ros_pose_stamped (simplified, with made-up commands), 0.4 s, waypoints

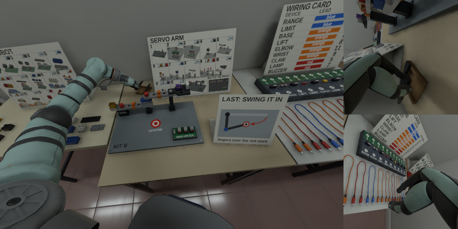R 482 -369 1087, -5 -29 -96, 95 -32 5, 12, tips 13 22 105, 13 57 106, 6 36 62. L 645 405 844, 50 -3 -86, 1 100 -3, 6, tips 13 -25 104, 13 -51 105, 6 -38 53. Base. Head 17 39. Camera 200 26 1260, 57 23 -79, 29 -96 -7
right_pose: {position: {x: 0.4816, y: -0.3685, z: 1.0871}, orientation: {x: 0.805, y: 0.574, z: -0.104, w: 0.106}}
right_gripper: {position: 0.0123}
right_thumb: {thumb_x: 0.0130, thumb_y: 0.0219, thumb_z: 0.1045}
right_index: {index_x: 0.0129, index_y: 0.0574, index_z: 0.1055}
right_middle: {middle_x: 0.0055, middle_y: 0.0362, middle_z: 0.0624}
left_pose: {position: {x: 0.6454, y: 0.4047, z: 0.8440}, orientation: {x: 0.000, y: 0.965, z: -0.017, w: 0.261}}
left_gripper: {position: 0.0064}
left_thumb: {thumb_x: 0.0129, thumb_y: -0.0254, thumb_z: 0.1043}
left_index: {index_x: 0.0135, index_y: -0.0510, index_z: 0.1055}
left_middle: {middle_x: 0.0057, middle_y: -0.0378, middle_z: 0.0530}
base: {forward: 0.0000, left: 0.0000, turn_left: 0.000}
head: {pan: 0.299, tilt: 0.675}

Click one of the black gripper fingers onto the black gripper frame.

right_pose: {position: {x: 0.4814, y: -0.3683, z: 1.0873}, orientation: {x: 0.805, y: 0.574, z: -0.104, w: 0.106}}
right_thumb: {thumb_x: 0.0130, thumb_y: 0.0217, thumb_z: 0.1045}
right_index: {index_x: 0.0133, index_y: 0.0574, index_z: 0.1055}
right_middle: {middle_x: 0.0055, middle_y: 0.0361, middle_z: 0.0624}
left_pose: {position: {x: 0.5825, y: 0.3534, z: 0.9175}, orientation: {x: -0.167, y: 0.967, z: 0.018, w: 0.190}}
left_gripper: {position: 0.0000}
left_thumb: {thumb_x: 0.0139, thumb_y: -0.0356, thumb_z: 0.1013}
left_index: {index_x: 0.0142, index_y: -0.0408, index_z: 0.1020}
left_middle: {middle_x: 0.0057, middle_y: -0.0379, middle_z: 0.0530}
base: {forward: 0.0001, left: 0.0000, turn_left: 0.000}
head: {pan: 0.298, tilt: 0.675}
